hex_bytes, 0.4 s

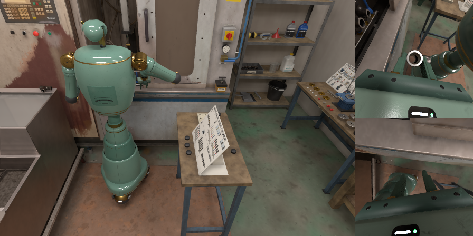R -273 981 1738, -13 94 32, 93 0 38, 42. L -626 937 1702, 78 62 4, 5 -1 -100, 37. Base. Camera 1991, 2 61 80, 100 -3 0

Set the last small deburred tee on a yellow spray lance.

7FF8068028008008009E08037FF803800800800FEF85564480C
